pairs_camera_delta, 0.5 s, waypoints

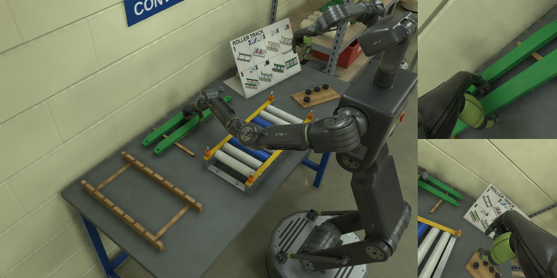R 383 -365 1527, 0 72 70, -65 -53 54, 18, tips 15 23 125, 15 70 125, 6 43 75, -10 40 66, -21 39 60. L -68 -88 1694, 0 72 70, 76 46 -47, 52, tips 15 -13 124, 23 -81 125, 6 -81 125, -10 -40 66, -21 -39 60. Base. Camera 1156, 0 -72 -70

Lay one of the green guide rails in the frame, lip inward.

R: position x=+0 y=+0 z=+0 grip=+1 thumb thumb_x=+0 thumb_y=+0 thumb_z=+0 index index_x=+0 index_y=+1 index_z=+0 middle middle_x=+0 middle_y=+0 middle_z=+0 ring ring_x=+0 ring_y=+0 ring_z=+0 little little_x=+0 little_y=+0 little_z=-1 | L: position x=+0 y=+7 z=+7 rotation rx=+0.0 ry=-0.1 rz=+0.0 grip=-1 thumb thumb_x=+0 thumb_y=+0 thumb_z=+0 index index_x=+0 index_y=+0 index_z=+0 middle middle_x=+0 middle_y=+0 middle_z=+0 ring ring_x=+0 ring_y=+0 ring_z=+0 little little_x=+0 little_y=+0 little_z=+0 | base forward=+0 left=+0 turn_left=+0.0
